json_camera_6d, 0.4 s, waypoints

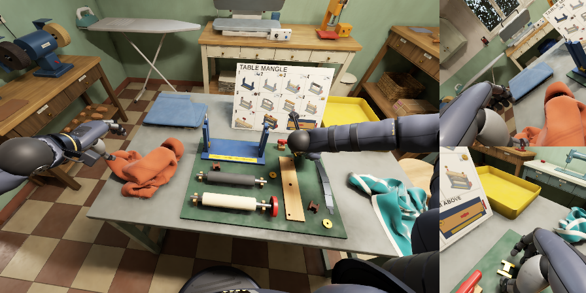R 337 19 735, -5 29 95, 99 -9 8, 25, tips 15 19 124, 15 75 125, 6 44 74, -10 40 66, -22 39 59. L -318 -6 540, 5 36 93, -15 93 -35, 66, tips 15 -6 125, 21 -87 125, 4 -87 125, -12 -88 122, -27 -88 109. Base. Camera 612, 0 -66 -76
{"right": {"position": [0.337, 0.019, 0.735], "rotation": [-0.111, -0.952, 0.286, 0.992, -0.091, 0.082], "gripper": 0.025, "thumb": [0.015, 0.019, 0.124], "index": [0.015, 0.075, 0.125], "middle": [0.006, 0.044, 0.074], "ring": [-0.010, 0.040, 0.066], "little": [-0.022, 0.039, 0.059]}, "left": {"position": [-0.318, -0.006, 0.540], "rotation": [0.988, 0.117, -0.101, -0.146, 0.926, -0.349], "gripper": 0.066, "thumb": [0.015, -0.006, 0.125], "index": [0.021, -0.087, 0.125], "middle": [0.004, -0.087, 0.125], "ring": [-0.012, -0.088, 0.122], "little": [-0.027, -0.088, 0.109]}, "base": [0.000, 0.000, 0.000]}

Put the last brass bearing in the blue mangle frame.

{"right": {"position": [0.337, 0.031, 0.752], "rotation": [-0.100, -0.953, 0.287, 0.994, -0.082, 0.073], "gripper": 0.025, "thumb": [0.015, 0.020, 0.124], "index": [0.015, 0.075, 0.125], "middle": [0.006, 0.044, 0.074], "ring": [-0.010, 0.040, 0.065], "little": [-0.021, 0.039, 0.060]}, "left": {"position": [-0.318, -0.006, 0.540], "rotation": [0.988, 0.117, -0.101, -0.146, 0.926, -0.350], "gripper": 0.066, "thumb": [0.015, -0.006, 0.125], "index": [0.021, -0.087, 0.125], "middle": [0.004, -0.087, 0.125], "ring": [-0.012, -0.089, 0.122], "little": [-0.027, -0.090, 0.109]}, "base": [0.000, 0.000, 0.000]}
